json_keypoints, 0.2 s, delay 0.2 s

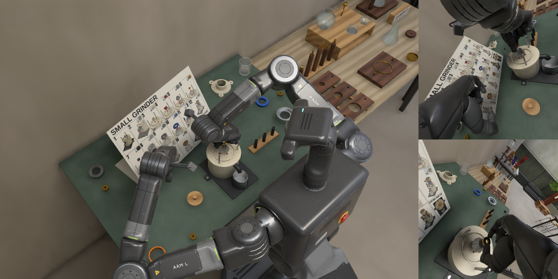R 387 2 972, 0 0 -100, 5 -100 0, 7, tips 18 31 107, 18 61 109, 6 45 63, -10 42 56, -22 42 51. L 409 223 1002, 0 0 -100, -71 71 0, 30, tips 16 -16 107, 16 -78 108, 6 -44 74, -10 -40 66, -21 -39 60. Base. Camera -160 529 2078, 44 -37 -82, -65 -76 -1
{"right": {"points": [386.4, 1.7, 1092.1, 386.0, 15.6, 972.2, 387.2, -11.6, 972.1], "thumb": [18.0, 30.9, 106.7], "index": [17.9, 61.2, 108.5], "middle": [6.5, 45.1, 62.9], "ring": [-10.0, 42.5, 55.8], "little": [-22.0, 42.1, 50.7]}, "left": {"points": [409.5, 222.6, 1121.9, 391.9, 240.3, 1001.9, 427.0, 204.9, 1001.9], "thumb": [15.9, -16.1, 107.0], "index": [15.8, -78.2, 107.6], "middle": [6.2, -43.6, 73.8], "ring": [-9.8, -40.0, 66.0], "little": [-21.0, -38.7, 60.0]}, "base": [0.0, 0.0, 0.000]}

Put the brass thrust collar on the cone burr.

{"right": {"points": [385.9, 0.2, 1092.1, 385.6, 10.5, 972.1, 386.5, -9.5, 972.1], "thumb": [17.4, 34.7, 104.5], "index": [19.0, 55.7, 105.7], "middle": [6.5, 44.4, 62.8], "ring": [-10.3, 42.3, 56.1], "little": [-21.6, 42.1, 50.5]}, "left": {"points": [409.2, 222.2, 1122.0, 391.5, 240.1, 1002.0, 427.0, 204.4, 1002.0], "thumb": [16.3, -15.6, 107.0], "index": [15.7, -78.2, 107.5], "middle": [6.2, -43.6, 73.7], "ring": [-9.9, -40.0, 65.9], "little": [-20.9, -39.1, 59.9]}, "base": [0.1, 0.1, 0.000]}
